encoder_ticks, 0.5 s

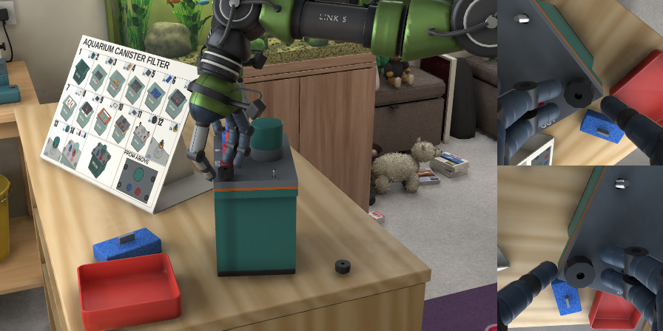R joints -15 35 58 -30 -81 -105, 710 -98 204, -3 15 -99, -53 83 14, 36, tips 0 -28 145, 12 25 146, -12 25 146. L joints -16 35 60 -29 -78 -112, 712 77 213, -4 -14 -99, 65 74 -14, 34, tips 0 26 145, 12 -24 146, -12 -25 147. Torso joints 845. Base. Camera 666 1128 672, 0 -92 -40, -100 0 -2
1882,2449,2713,1707,1130,854,36,0,-28,145,12,25,146,-12,25,146,1864,2447,2732,1722,1160,777,34,0,26,145,12,-24,146,-12,-25,147,845,0,0,2048

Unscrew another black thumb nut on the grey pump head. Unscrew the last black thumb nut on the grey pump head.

1872,2521,2594,1685,934,1265,34,0,-26,145,12,26,146,-12,25,146,1891,2413,2781,1914,1314,314,35,0,26,145,12,-24,146,-12,-24,147,845,0,0,2048
